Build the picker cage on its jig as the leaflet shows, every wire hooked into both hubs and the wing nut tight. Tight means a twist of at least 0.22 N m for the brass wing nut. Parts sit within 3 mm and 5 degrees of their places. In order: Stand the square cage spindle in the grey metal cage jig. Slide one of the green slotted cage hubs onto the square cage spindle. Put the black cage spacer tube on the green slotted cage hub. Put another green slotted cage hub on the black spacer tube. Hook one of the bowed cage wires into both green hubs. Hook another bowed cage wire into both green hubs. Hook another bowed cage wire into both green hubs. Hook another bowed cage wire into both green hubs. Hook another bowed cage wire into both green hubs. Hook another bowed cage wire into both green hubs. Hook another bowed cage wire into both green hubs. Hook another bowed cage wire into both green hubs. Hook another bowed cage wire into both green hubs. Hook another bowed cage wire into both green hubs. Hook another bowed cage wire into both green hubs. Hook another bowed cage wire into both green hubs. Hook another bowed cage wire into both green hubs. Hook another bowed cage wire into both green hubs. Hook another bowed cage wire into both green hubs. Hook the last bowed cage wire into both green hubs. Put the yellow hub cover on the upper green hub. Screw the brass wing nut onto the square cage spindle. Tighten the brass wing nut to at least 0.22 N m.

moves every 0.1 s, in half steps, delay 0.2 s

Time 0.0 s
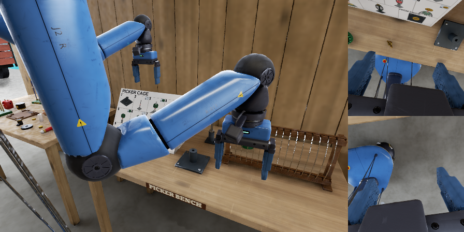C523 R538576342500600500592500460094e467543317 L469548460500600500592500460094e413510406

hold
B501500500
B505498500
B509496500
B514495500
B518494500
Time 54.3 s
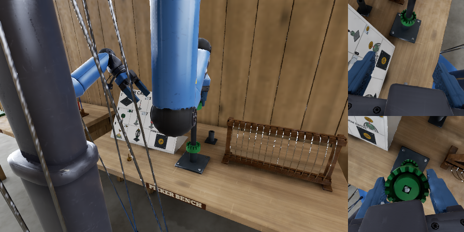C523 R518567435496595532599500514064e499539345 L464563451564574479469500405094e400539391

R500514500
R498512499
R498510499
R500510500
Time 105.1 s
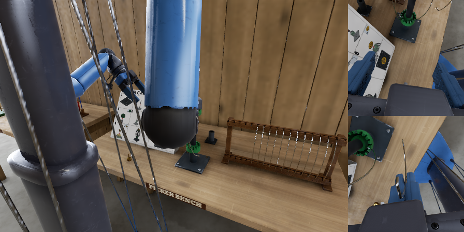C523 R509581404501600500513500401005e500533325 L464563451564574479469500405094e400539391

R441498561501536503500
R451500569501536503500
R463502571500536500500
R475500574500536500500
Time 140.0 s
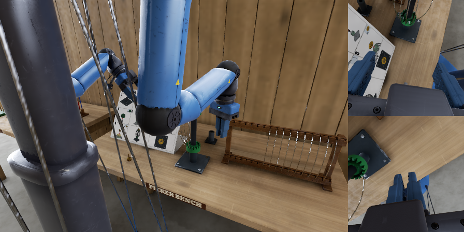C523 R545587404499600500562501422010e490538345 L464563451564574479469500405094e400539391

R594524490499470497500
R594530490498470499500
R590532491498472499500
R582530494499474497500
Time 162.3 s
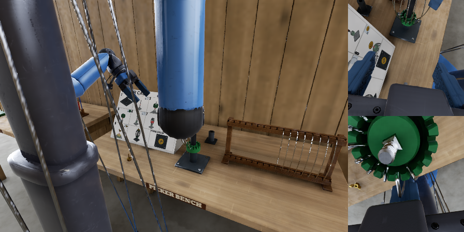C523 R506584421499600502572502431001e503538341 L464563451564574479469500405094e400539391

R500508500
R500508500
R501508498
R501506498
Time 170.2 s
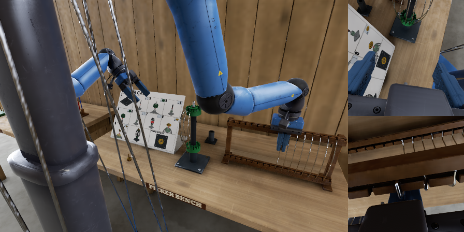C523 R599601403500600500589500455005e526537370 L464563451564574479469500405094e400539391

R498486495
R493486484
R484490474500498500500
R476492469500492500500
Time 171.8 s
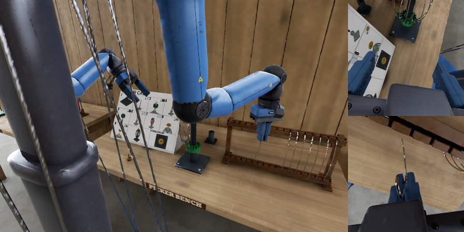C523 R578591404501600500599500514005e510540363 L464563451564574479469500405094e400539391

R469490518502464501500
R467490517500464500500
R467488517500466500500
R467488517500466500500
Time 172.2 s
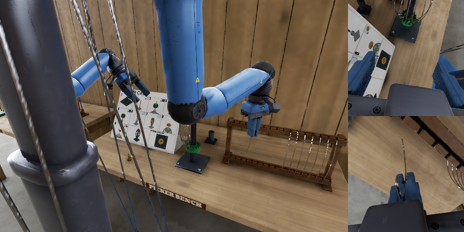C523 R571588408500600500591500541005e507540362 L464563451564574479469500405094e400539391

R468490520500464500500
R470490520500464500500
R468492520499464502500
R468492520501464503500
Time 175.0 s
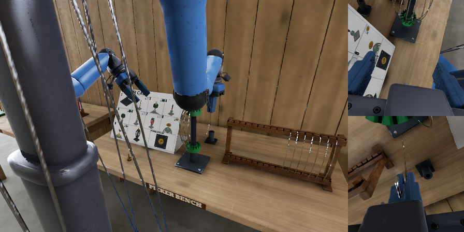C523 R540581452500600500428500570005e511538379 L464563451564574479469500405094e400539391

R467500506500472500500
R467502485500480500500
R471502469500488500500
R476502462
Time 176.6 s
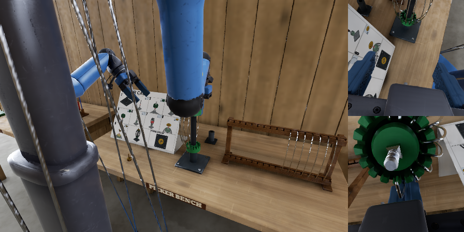C523 R526583447499600500411500545005e507539372 L464563451564574479469500405094e400539391

R500508500
R500510500
R500510500
R501508498
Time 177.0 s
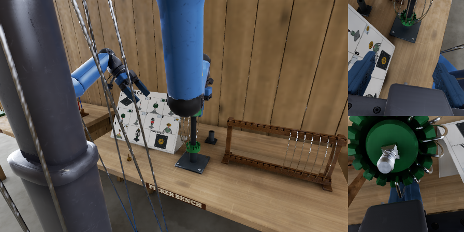C523 R526585448499600499411499546005e507539372 L464563451564574479469500405094e400539391

R501508498
R500508500
R498506499
R498506499
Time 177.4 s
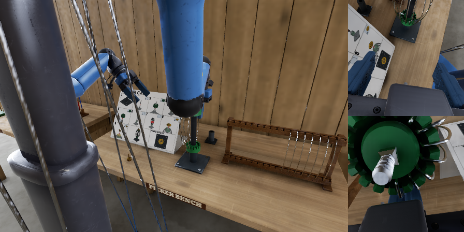C523 R526587448499600499411499546005e507539371 L464563451564574479469500405094e400539391

hold
R500502500
hold
hold
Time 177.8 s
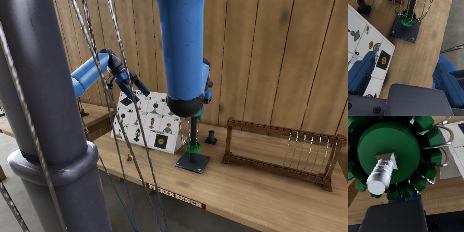C523 R526588448499600499411499546005e507539371 L464563451564574479469500405094e400539391

R500502500500500500514
R500502500500500500504
hold
hold
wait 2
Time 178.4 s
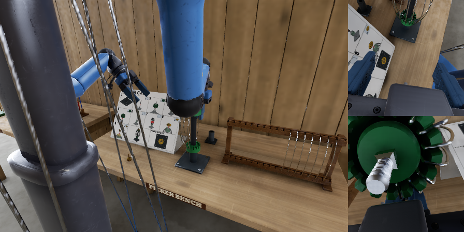C523 R526588448499600499411499546008e507539372 L464563451564574479469500405094e400539391

R503498503
R508494512
R512490520
R514488525501498498500
R516488526
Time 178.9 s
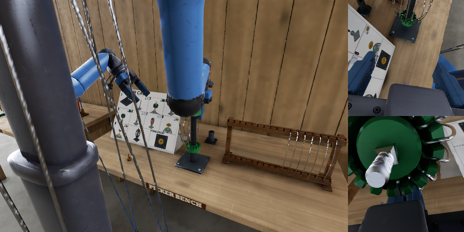C523 R527588449499600499411499546008e507539373 L464563451564574479469500405094e400539391

R516486526503502499500
R519488518503508499500
R525492503500516500500
R529496488500526500500
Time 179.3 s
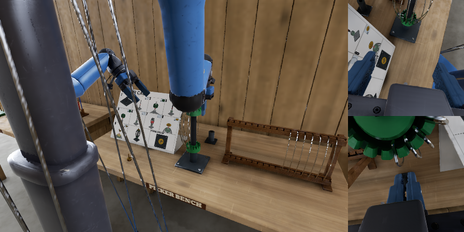C523 R530585454500600500411500546008e509538378 L464563451564574479469500405094e400539391

R530500478500532500500
R530500473500534500500
R529500471500536500500
R525500469500536500500
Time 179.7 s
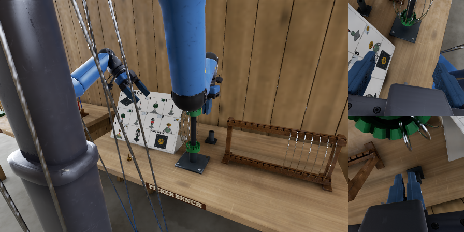C523 R536584453500600500421500561008e510538378 L464563451564574479469500405094e400539391

R522500466498534499500
R521500463498534499500
R518500460500536500500
R514500458500536500500
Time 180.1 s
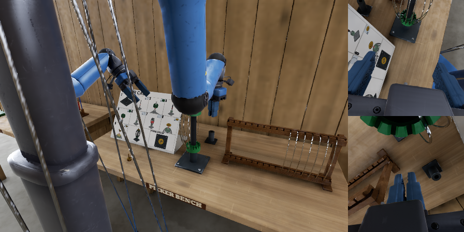C523 R542585446500600500440500580008e510539374 L464563451564574479469500405094e400539391

R509500461500536500500
R507500462500536500500
R505500461499534497500
R501500460498534499500
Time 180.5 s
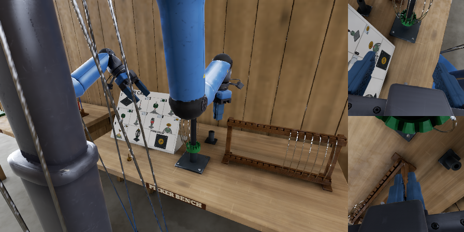C523 R545585437499600500465499594008e508540368 L464563451564574479469500405094e400539391

R497502458500536500500
R495502459500536500500
R492500460500534500500
R499500465500534500500
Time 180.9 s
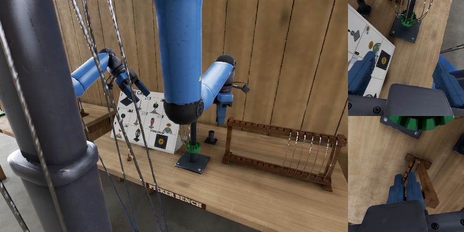C523 R546585428500600500492500600008e504540361 L464563451564574479469500405094e400539391

R514502471500536500500
R526504474498536499500
R531504476498536499500
R535506477500536500500
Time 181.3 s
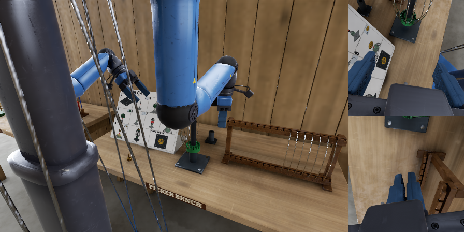C523 R546585420500600501519499598008e501540356 L464563451564574479469500405094e400539391

R537506478500534500500
R535506477500534500500
R534508479500536500500
R536508480498536499500
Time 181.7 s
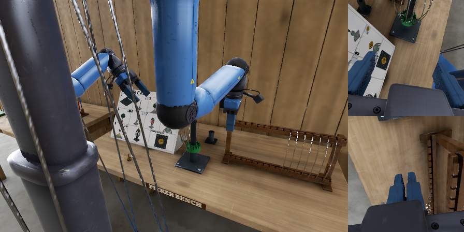C523 R554586415500600500545500589008e501540356 L464563451564574479469500405094e400539391

R537508478498534499500
R537508478500534500500
R535506477500536500500
R534506479500536500500
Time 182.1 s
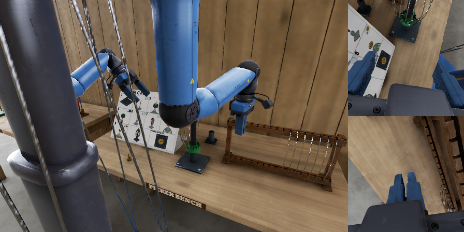C523 R562588410500600500568500573008e502540358 L464563451564574479469500405094e400539391

R536506480499536497500
R536510480498534499500
R535512482500534500500
R536512484500536500500
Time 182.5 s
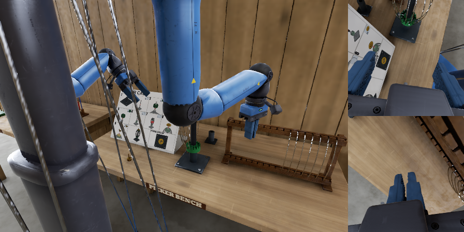C523 R570590405500600500586500552008e504540360 L464563451564574479469500405094e400539391

R536512484500536500500
R536512484500536500500
R536512486498536499500
R536510484499534497500
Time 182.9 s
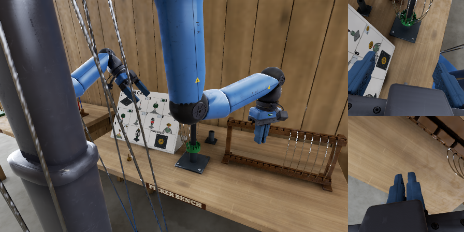C523 R578593402499600500597501526008e509540363 L464563451564574479469500405094e400539391

R537510483501534498500
R537510483500536500500
R536510484500536500500
R535512484500536500500
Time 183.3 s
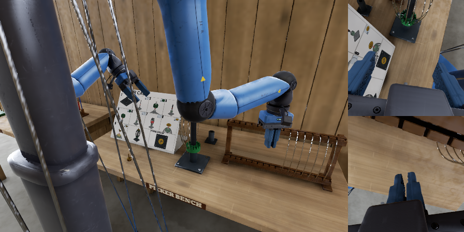C523 R586596398500600500600500499008e514540364 L464563451564574479469500405094e400539391

R536512484500534500500
R536510486498532499500
R532508489498530499500
R526510500500522500500
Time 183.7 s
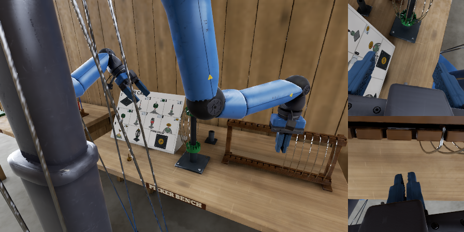C523 R594598394500600501596501471008e520539366 L464563451564574479469500405094e400539391

R521512513500512500500
R517512522
R513512522
R510510519501500498500
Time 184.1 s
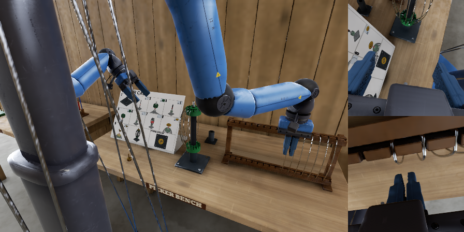C523 R601601394499600500590500456008e526537368 L464563451564574479469500405094e400539391

R507506514
R504504510
R504502510
R503502510
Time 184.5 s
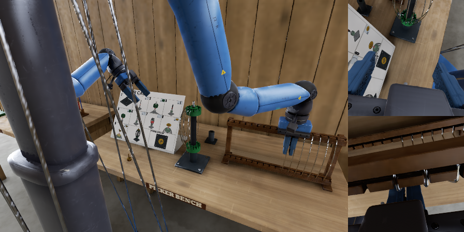C523 R603603399500600500589500455008e529536370 L464563451564574479469500405094e400539391

hold
hold
hold
R501500498500500500492
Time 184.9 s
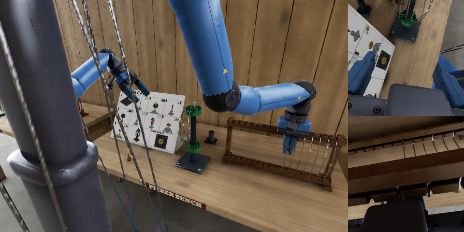C523 R604604401500600500589500455008e530536370 L464563451564574479469500405094e400539391

hold
hold
hold
hold
hold
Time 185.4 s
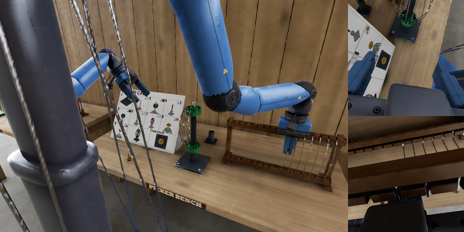C523 R604604400500600500589500455006e530536370 L464563451564574479469500405094e400539391

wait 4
R500496500
R500488500
R500482500
R501480498
R501482498
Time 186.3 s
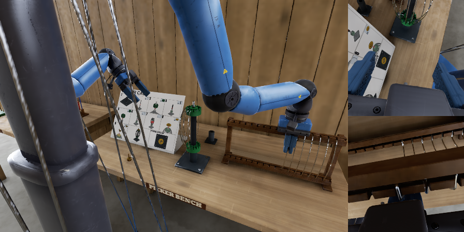C523 R604602400500600500589500455006e530536370 L464563451564574479469500405094e400539391

R500482500
R496484494
R491488484
R484490474500498500500
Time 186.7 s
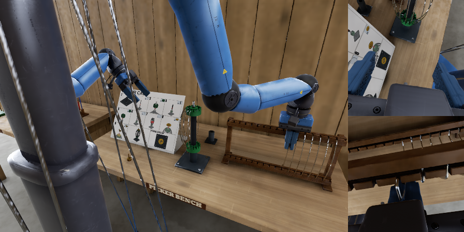C523 R604598400500600500589500455006e530536370 L464563451564574479469500405094e400539391

R473492470500492500500
R465492480500484500500
R464490499499474502500
R464490514499468502500
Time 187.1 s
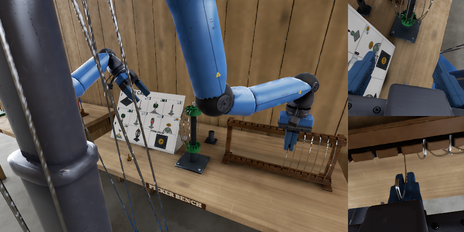C523 R599596395500600500591500459006e525537367 L464563451564574479469500405094e400539391

R465488518500464500500
R464488520500464500500
R464490520500464500500
R463490517500464500500
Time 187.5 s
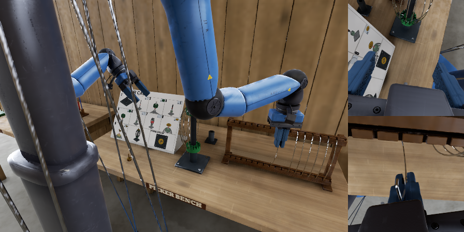C523 R591593397500600500599500484006e519539366 L464563451564574479469500405094e400539391

R463488517502464501500
R463488517502464501500
R462490519500464500500
R462490519499466502500
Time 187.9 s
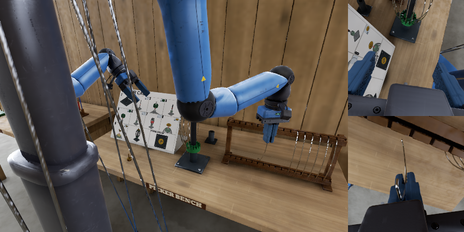C523 R583591402500600500599500512006e513540364 L464563451564574479469500405094e400539391

R462490519499466502500
R464488520500464500500
R463488517500464500500
R463488517502464501500
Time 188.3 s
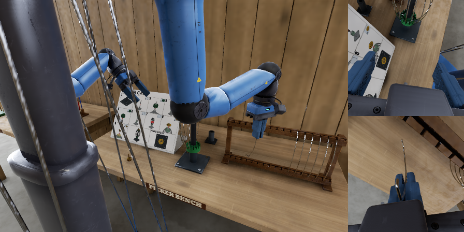C523 R575589406500600500592500538006e509540363 L464563451564574479469500405094e400539391

R465490518502464501500
R465492518500464500500
R467492519500464500500
R466492521499466502500
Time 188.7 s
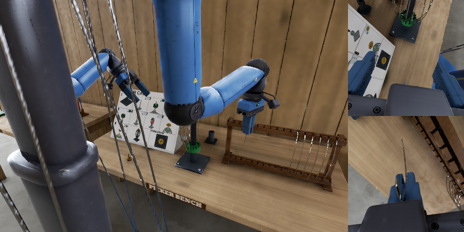C523 R566586410500600500578500563006e505540361 L464563451564574479469500405094e400539391

R465492523499466502500
R467492523500464500500
R467492523502464501500
R466492525502464501500
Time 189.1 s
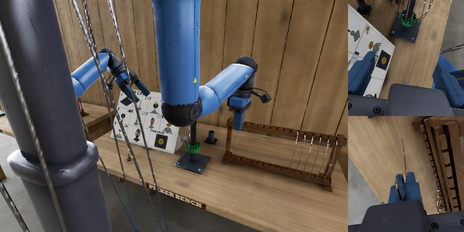C523 R559585415500600500558500582006e503540359 L464563451564574479469500405094e400539391

R464492525500464500500
R464492525500466500500
R467492523500466500500
R474494526500464500500
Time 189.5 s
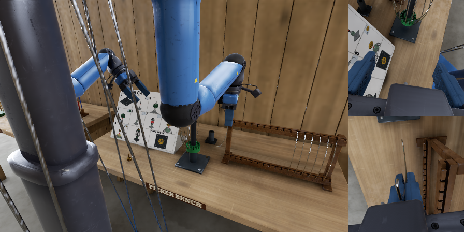C523 R551583420500600500533500594006e503540359 L464563451564574479469500405094e400539391

R487496533501464503500
R498498538501464503500
R503502540500464500500
R504500543500464500500
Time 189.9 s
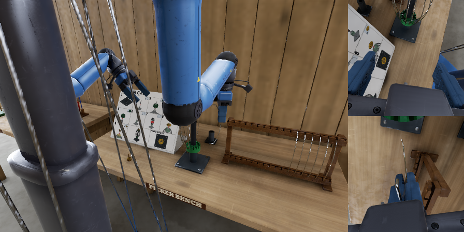C523 R546582427500600500506500600006e504540360 L464563451564574479469500405094e400539391

R501498541500466500500
R494498541500466500500
R491496539502464501500
R489496539502464501500
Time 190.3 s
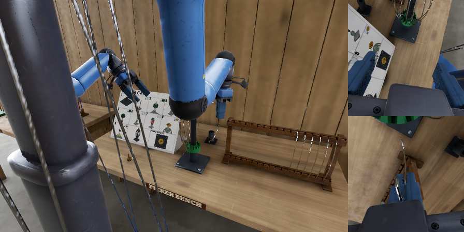C523 R547582436500600499478501598006e508540368 L464563451564574479469500405094e400539391

R486496540500464500500
R484496539500464500500
R482498534502466501500
R473502519502472501500
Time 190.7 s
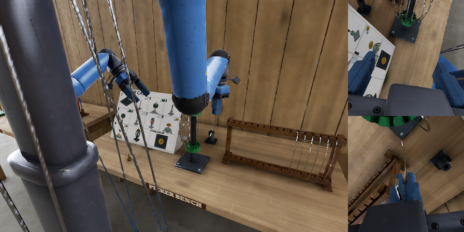C523 R544581445500600499452500588006e510539374 L464563451564574479469500405094e400539391

R461502500500478500500
R459502484500486500500
R466502478
R474502479
